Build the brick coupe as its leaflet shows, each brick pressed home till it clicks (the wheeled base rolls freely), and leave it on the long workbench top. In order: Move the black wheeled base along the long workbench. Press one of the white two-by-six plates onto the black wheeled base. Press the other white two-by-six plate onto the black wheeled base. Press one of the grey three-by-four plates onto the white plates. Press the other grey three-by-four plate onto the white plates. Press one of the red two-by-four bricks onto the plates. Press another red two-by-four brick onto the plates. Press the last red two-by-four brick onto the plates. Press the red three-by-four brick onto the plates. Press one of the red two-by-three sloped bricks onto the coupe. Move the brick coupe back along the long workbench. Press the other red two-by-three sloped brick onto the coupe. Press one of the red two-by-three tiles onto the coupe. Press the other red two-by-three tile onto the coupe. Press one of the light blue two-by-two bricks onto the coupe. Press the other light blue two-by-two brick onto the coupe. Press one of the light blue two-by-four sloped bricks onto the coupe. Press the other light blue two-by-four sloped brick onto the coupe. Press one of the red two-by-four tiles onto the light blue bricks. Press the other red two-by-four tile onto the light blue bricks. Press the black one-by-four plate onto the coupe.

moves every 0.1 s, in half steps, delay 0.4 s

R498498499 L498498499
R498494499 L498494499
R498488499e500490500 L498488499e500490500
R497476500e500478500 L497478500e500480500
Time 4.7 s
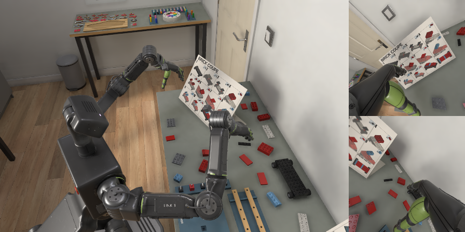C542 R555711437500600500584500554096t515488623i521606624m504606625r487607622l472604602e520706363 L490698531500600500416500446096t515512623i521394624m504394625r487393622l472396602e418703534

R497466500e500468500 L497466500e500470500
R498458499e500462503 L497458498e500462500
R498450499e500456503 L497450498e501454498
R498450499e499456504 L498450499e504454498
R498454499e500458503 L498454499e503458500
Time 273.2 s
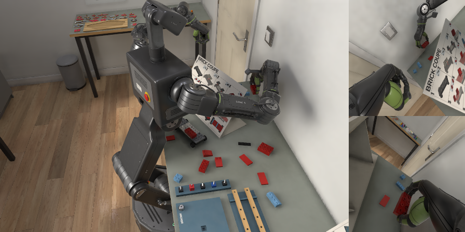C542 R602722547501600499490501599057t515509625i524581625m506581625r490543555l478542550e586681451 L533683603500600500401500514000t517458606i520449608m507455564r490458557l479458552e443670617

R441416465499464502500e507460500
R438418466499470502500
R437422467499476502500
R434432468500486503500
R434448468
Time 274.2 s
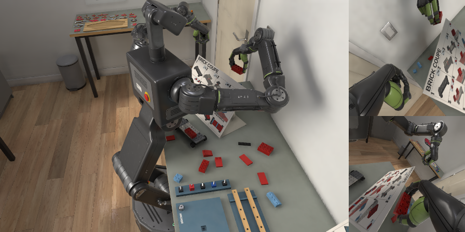C542 R571679531501600499441501581057t515509625i524581625m506581625r490543555l478542550e590664448 L533683603500600500401500514000t517458606i520449608m507455564r490458557l479458552e443670617

hold
R498498496
B495500500
B484500500
B470499500
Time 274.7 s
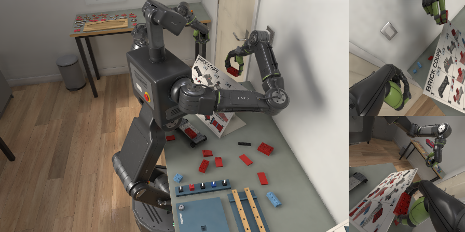C542 R567681530500600498441502581057t515509625i524581625m506581625r490543555l478542550e590666446 L533683603500600500401500514000t517458606i520449608m507455564r490458557l479458552e443670617

B458499499
B449499499
B443499499
B439499499
B439499499
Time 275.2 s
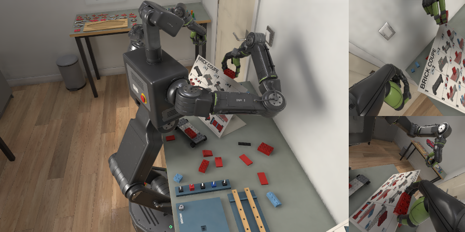C542 R561682526500600497441502581057t515509625i524581625m506581625r490543555l478542550e584666442 L526684599500600499401500514000t517458606i520449608m507455564r490458557l479458552e437670613

B442499499
B448499499
B456499500
B467500500
B480500500
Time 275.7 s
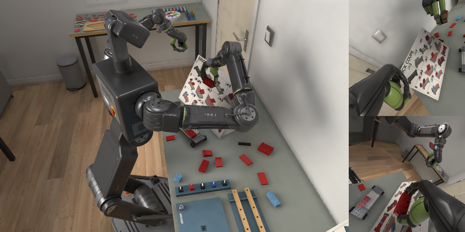C542 R532681507500600498441502581057t515509625i524581625m506581625r490543555l478542550e557666425 L498683581500600500401500515000t517458606i520449608m507455564r490458557l479458552e411670597

B492500500
hold
Rt505548485i497474495m500476493
hold
hold
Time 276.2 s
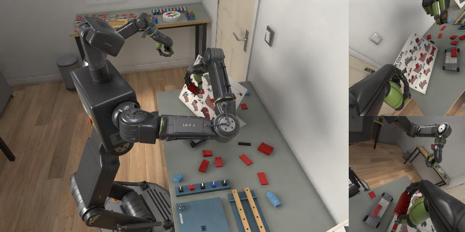C542 R516681496501600498441502581057t515509625i524581625m506581625r490543555l478542550e539666414 L481683570501600500401501515000t517458606i520449608m507455564r490458557l479458552e394671585

hold
hold
hold
hold
hold
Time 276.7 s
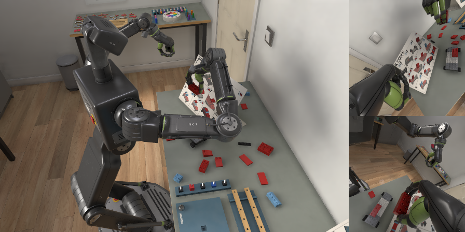C542 R517681497500600498441502581057t516509625i523582625m506581625r490543555l478542550e539666414 L483683571500600500401500515000t517458606i520449608m507455564r490458557l479458552e393670585

hold
hold
R498516496
R500540497
R500564497
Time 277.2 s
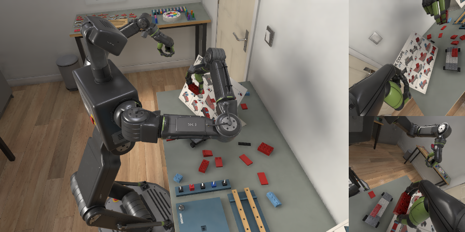C542 R517682497500600498441502581057t516509625i523582625m506581625r490543555l478542550e539666414 L483683571500600500401500515000t517458606i520449608m507455564r490458557l479458552e393670585

R500578497
R497586498
R497590498
R498592496t503547485
R500594497
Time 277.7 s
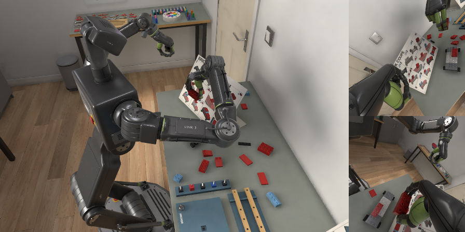C542 R517692497500600498441502581057t516509625i523582625m506581625r490543555l478542550e538671412 L483683571500600500401500515000t517458606i520449608m507455564r490458557l479458552e393670585

R501594496e485540484
R499594494e485536484
R497588498503502500500e484536491
R497580500
R497562500
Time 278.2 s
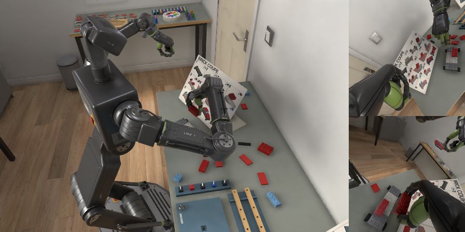C542 R517718497500600498441502581057t516509624i523581625m506581625r490543555l478542550e535684408 L483683571500600500401500515000t517458606i520449608m507455564r490458557l479458552e393670585

R498542499
R498520499
Rt502548486
R500498497
hold
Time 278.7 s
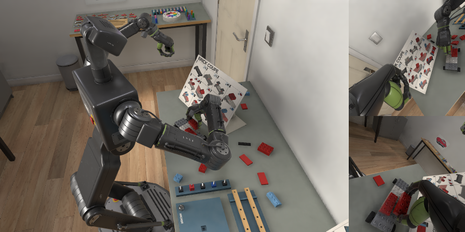C542 R516740497500600499442501581057t516509624i523581625m506581625r490543555l478542550e531693405 L483683571500600500401500515000t517458606i520449608m507455564r490458557l479458552e393670585

hold
hold
R506502495500496500500
R510508493500494500500
R508514496
R501518498
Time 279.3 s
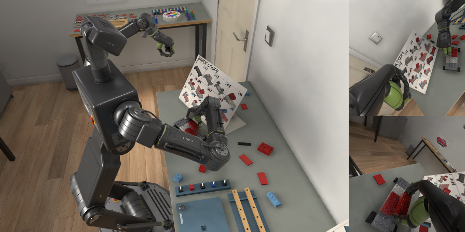C542 R516742497500600499442501581057t515509624i523581625m507581625r490543555l478542550e530694405 L483683571500600500401500515000t517458606i520449608m507455564r490458557l479458552e393670585

R500518497
R500514497
R500508497
hold
hold
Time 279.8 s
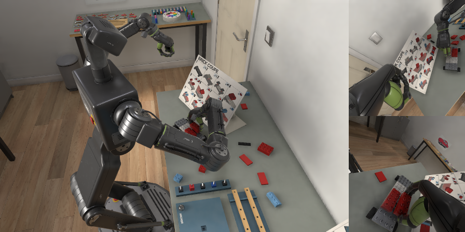C542 R518745497500600499440501580057t515509624i523581625m507581625r490543555l478542550e530695405 L483683571500600500401500515000t517458606i520449608m507455564r490458557l479458552e393670585

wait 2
Rt505548486
R495498496500504500500
hold
R496502495500502500500
hold
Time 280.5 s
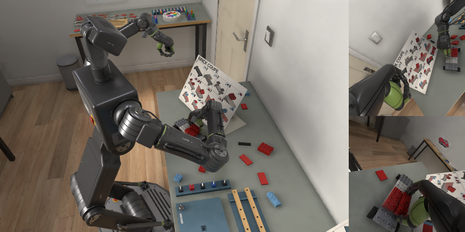C542 R518747497500600499440501580057t515509624i523581625m507581625r490543555l478542550e529696405 L483683571500600500401500515000t517458606i520449608m507455564r490458557l479458552e393670585

R498502496
R498502496
R498502496
R497504498
R497506498
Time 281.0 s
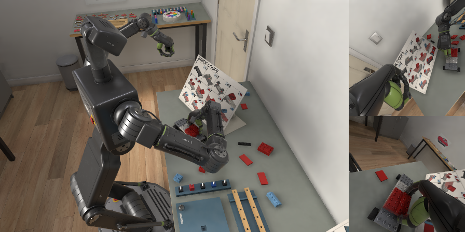C542 R517748496500600499442501581057t515509624i523581625m507581625r490543555l478542550e529697404 L483683571500600500401500515000t517458606i520449608m507455564r490458557l479458552e393670585

R497510498
R498514496
R499518494
R502522494
R502526494
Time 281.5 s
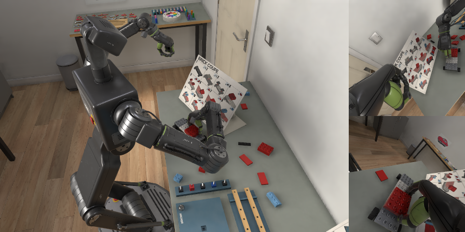C542 R517749496500600499441501581057t515509624i523581625m507581625r490543555l478542550e529697404 L483683571500600500401500515000t517458606i520449608m507455564r490458557l479458552e393670585

R500528493
R500528493
R500532493
R502538491
R501500498500500500500
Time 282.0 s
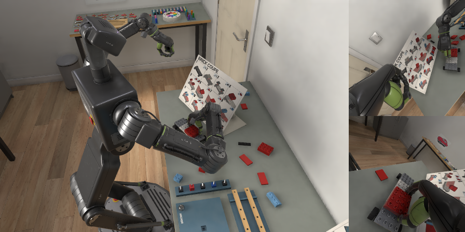C542 R517750497500600499441500581057t515509624i523581625m507581625r490543555l478542550e528698405 L483683571500600500401500515000t517458606i520449608m507455564r490458557l479458552e394671585

hold
R502502501
hold
hold
hold
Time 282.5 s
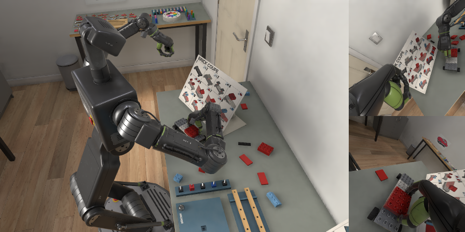C542 R517750497500600500441500581057t515509624i523581625m507581625r490543555l478542550e528698405 L483683571500600500401500515000t517458606i520449608m507455564r490458557l479458552e394671585

hold
R500498497
hold
hold
hold
hold
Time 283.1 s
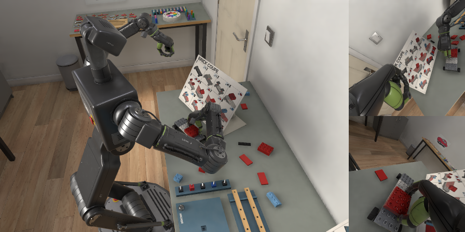C542 R517750497500600500441500581057t516509624i524581625m507581625r490543555l478542550e528698405 L483683571500600500401500515000t517458606i520449608m507455564r490458557l479458552e394671585

R501500498t501526496i499487498m499487497
Rt501500500i500499500m500499500
Rt500498500i500502500m500502500
Rt500497500i500504500m500504500
Rt500491499i500511500m500511500r500499502l500499501
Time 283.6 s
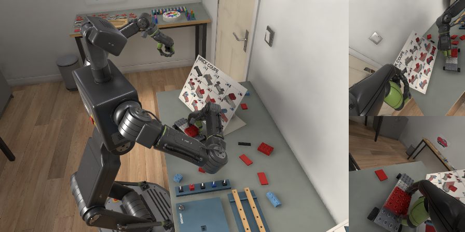C542 R517750497500600500441500581057t515509624i523581625m507581625r490543555l478542550e528698405 L483683571500600500401500515000t517458606i520449608m507455564r490458557l479458552e393670585

Rt500488499i500515500m500515500r501496504l501498505
Rt500494500i500509500r500499505l501499504
Rt499500501i500501500m500507500r500499503l501499505
Rm499500500r500501504l500499504
Rt500502500m500496500l500499504
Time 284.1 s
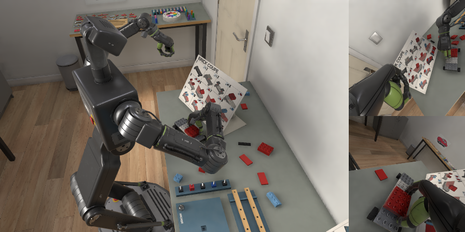C542 R518750497500600500441500581068t516503624i524587625m507586625r490543556l478542551e528698405 L483683571500600500401500515000t517458606i520449608m507455564r490458557l479458552e394670585

R500488497t500502500m500496500r500501503
R500468497500504500500t500501500r500500502
R500450493500512500500
R499442484500522500500r500499501
R501444473500530500500r500499501
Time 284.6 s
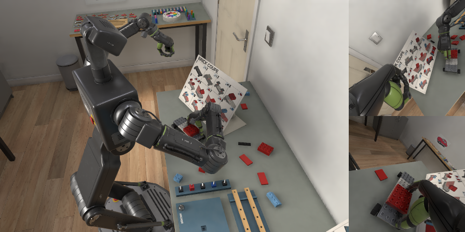C542 R517750497500600500441500581082t515498624i524595626m506597625r490541563l478539558e528698405 L483683571500600500401500515000t517458606i520449608m507455564r490458557l479458552e393670585

R504452458500534500500
R508468443500534500500
R508482433500534500500
R508494430500536500500
R506506429500536500500
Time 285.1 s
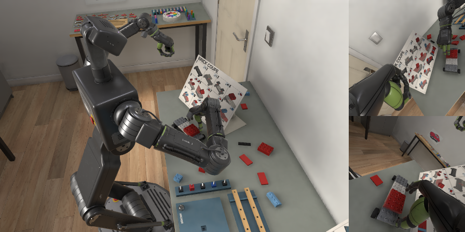C542 R518738494500600500455500589080t515499624i524594626m506595625r490541565l478539559e530693399 L483683571500600500401500515000t517458606i520449608m507455564r490458557l479458552e393670585

R507512428500534500500
R509518429500534500500
R509520432500534500500
R508520433500534500500
R508520433500534500500
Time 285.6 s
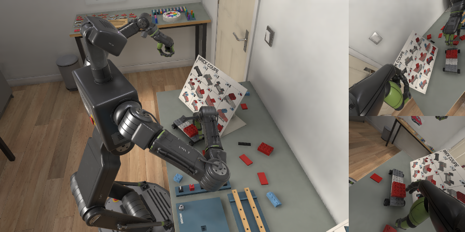C542 R520734477500600500487500599080t515499624i524594626m506595625r490540566l478539559e525688378 L483683571500600500401500515000t517458606i520449608m507455564r490458557l479458552e393670585

R508520433500534500500
R507518435500534500500
R506518439500532500500
R505522454500524500500
R502528474499514502500
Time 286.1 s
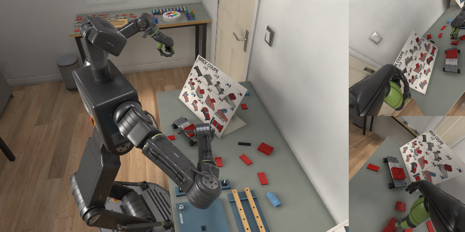C542 R523739458500600500520500598080t515499624i524594626m506595625r490540566l478539559e514679359 L483683571500600500401500515000t517458606i520449608m507455564r490458557l479458552e394671585

R498524489
R498512496
hold
hold
hold
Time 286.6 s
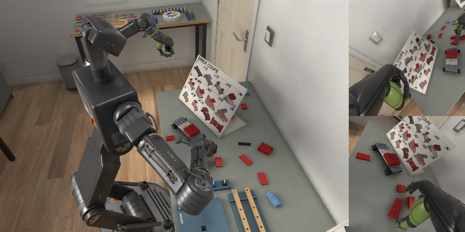C542 R524746445500600500544500590080t515499624i524594626m506595625r490540566l478539559e508670351 L483683571500600500401500515000t517458606i520449608m507455564r490458557l479458552e394671585

hold
hold
hold
R499498502
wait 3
R501514498
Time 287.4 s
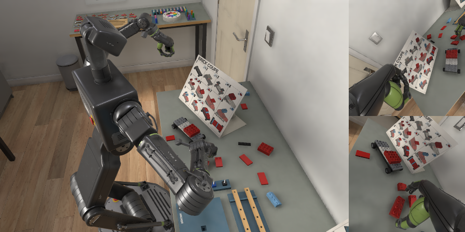C542 R524748444500600500544500590080t515499624i524594626m506595625r490540566l478539559e508671351 L483683571500600500401500515000t517458606i520449608m507455564r490458557l479458552e394671585

R503530500500498497500
R501538498
R500540497
R500534497
R498526499
R498512499
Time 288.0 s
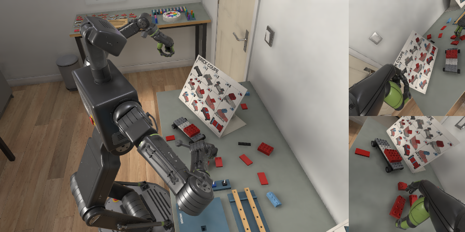C542 R525751444500600500544500590080t515499624i524594626m506595625r490540566l478539559e508673352 L483683571500600500401500515000t517458606i520449608m507455564r490458557l479458552e394671585

hold
hold
Rt500505500i500496500m500495500
hold
Rt500505500i500496500m500495500
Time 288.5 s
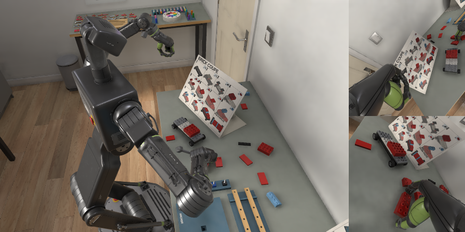C542 R525759444501600500543500590080t515499624i524594626m506595625r490540566l478539559e508678354 L483683571500600500401500515000t517458606i520449608m507455564r490458557l479458552e394671585

R498500499t500504500i500496500m500495500
Rt500504500i500496500m500495500
R498498499t500504500i500496500m500495500
Rt500504500i500496500m500495500
Rt500504500i500496500m500495500
Rt500499500i500496500m500501500
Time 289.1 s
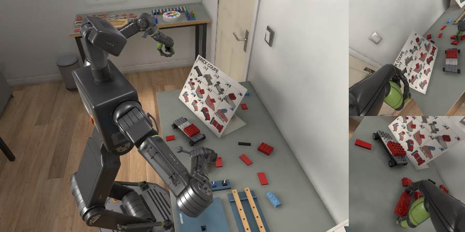C542 R525759444501600500543500590069t515505624i524589626m506588625r490540566l478539559e508678354 L483683571500600500401500515000t517458606i520449608m507455564r490458557l479458552e394671585

Ri500500499m500501500
Rt501518499i499493500m500492499r500500499l501500499
Rt502537493i499485498m499482496r500500497l501500497
Rt504548486i498477496m499476493
Ri498476496r500500497l501500497
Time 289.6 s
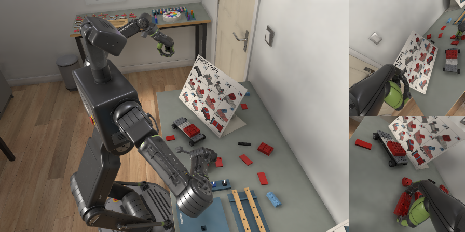C542 R525759444501600500543500590061t515507624i524584626m506584625r490540566l478539559e508678354 L483683571500600500401500515000t517458606i520449608m507455564r490458557l479458552e394671585

Rt504547485i498474495m500474492r500500497
R498482503l500500498
R497460508500504500500t503547485r500500497l500500498
R497446530500514500500
R494444558500524500500r500501497l500501498e523536533
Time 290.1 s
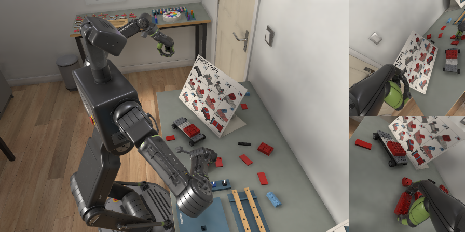C542 R525759444501600500543500590057t516511624i523583625m506583625r490540562l479539556e508678354 L483683571500600500401500515000t517458606i520449608m507455564r490458557l479458552e394671585

R489448577500530500500
R489452584500532500500
R489458587500532500500m499474493r499501499l500501499
R490462590500532500500
R489472587500530500500
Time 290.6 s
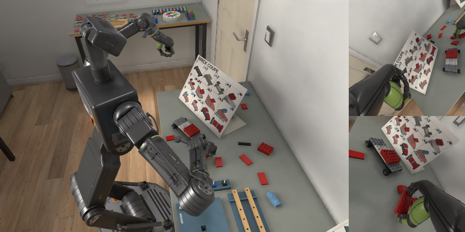C542 R524749451500600500552500585057t515511625i523583625m507583625r490540558l479540553e510680356 L483683571500600500401500515000t517458606i520449608m507455564r490458557l479458552e394671585

R491482581498528499500t504547485r500501499l500501499
R495502556498520499500
R496522525500512500500
R498522503
hold
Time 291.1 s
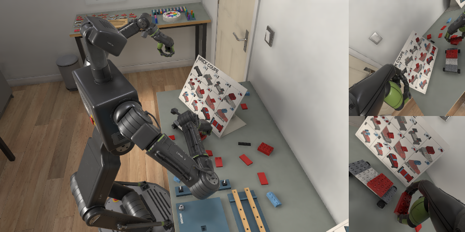C542 R522739475500600500575500566057t515511625i523583625m507583625r490542557l478541552e518703384 L483683571500600500401500515000t517458606i520449608m507455564r490458557l479458552e394671585

R500500497
hold
hold
hold
hold
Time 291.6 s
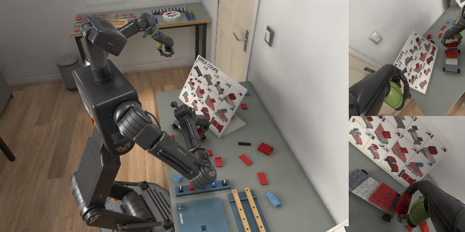C542 R521742483500600500582500557057t515511625i523583625m507583625r490542556l478542551e518710395 L483683571500600500401500515000t517458606i520449608m507455564r490458557l479458552e394671585

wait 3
R501498496
hold
hold
R495504504
R491508508
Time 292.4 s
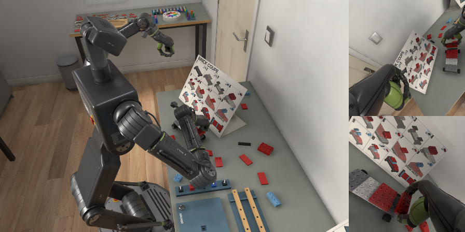C542 R521742484500600500582500558057t515511625i523583625m507583625r490542556l478542551e518710396 L483683571500600500401500515000t517458606i520449608m507455564r490458557l479458552e394671585

R492506507
R495504504
R497510500
R500518497
R500518497e499500494
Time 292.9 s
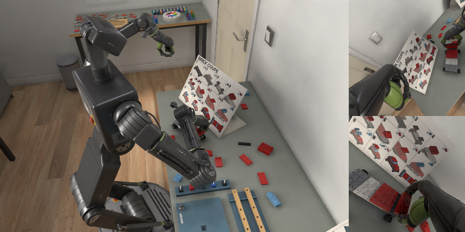C542 R520743484500600500582500558057t515511625i523583625m507583625r490542556l478542551e517711396 L483683571500600500401500515000t517458606i520449608m507455564r490458557l479458552e394671585

R500516497
hold
hold
hold
hold
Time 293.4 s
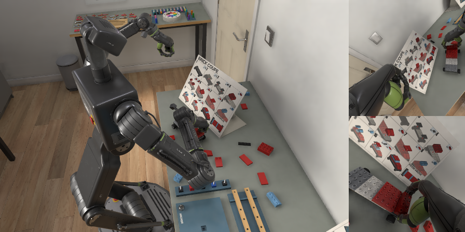C542 R520747485500600500582501558057t515511625i523583625m507583625r490542556l478542551e516712396 L483683571500600500401500515000t517458606i520449608m507455564r490458557l479458552e394671585

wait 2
R497498500
R498498503
R498500503
R497502500
R497502500
R497502500
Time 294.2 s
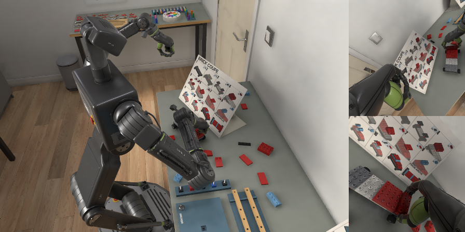C542 R520748485500600500582500558057t515511625i523583625m507583625r490542556l478542551e516712396 L483683571500600500401500515000t517458606i520449608m507455564r490458557l479458552e394671585

R497502500
R498504499
R498508499
R500512497
R501516496
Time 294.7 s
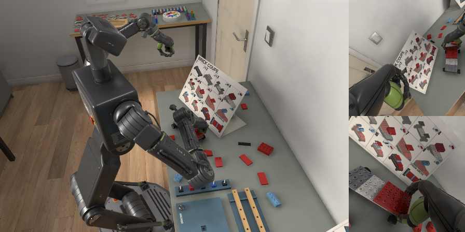C542 R519749486500600500582500558057t515511625i523583625m507583625r490542556l478542551e516712397 L483683571500600500401500515000t517458606i520449608m507455564r490458557l479458552e394671585

R501520496
R499524494t505548485i499476496r500501500
R500526493
R500528493
R500532493497500500500
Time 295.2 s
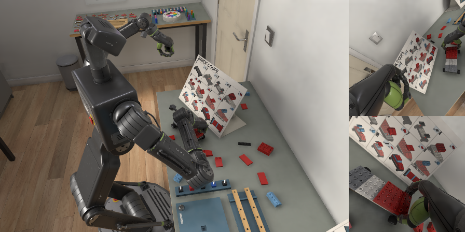C542 R519749487500600500582500558057t515510624i523582625m507582625r490542556l478542551e515713398 L482683571500600500401501515000t517458606i520449608m507455564r490458557l479458552e394671585

R500536493
R499538492
R504500498500500500500
R504498498499500502500
hold
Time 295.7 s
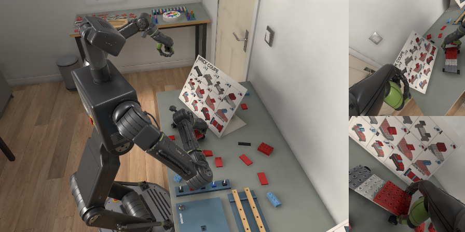C542 R519751487500600501582499558057t515509624i524581625m507581624r490543556l478542551e515713397 L482683571501600500401501515000t517458606i520449608m507455564r490458557l479458552e394671585

hold
hold
hold
R500498497500500500500
hold
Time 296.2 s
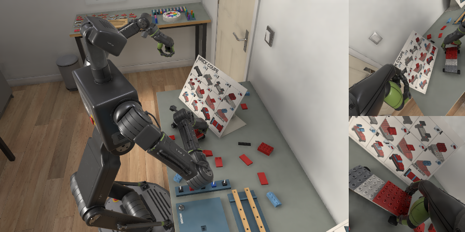C542 R520750488500600501581499558057t515508624i524580625m507580625r490543556l478542551e515713397 L483683571500600500401500515000t517458606i520449608m507455564r490458557l479458552e394671585

hold
hold
hold
hold
hold
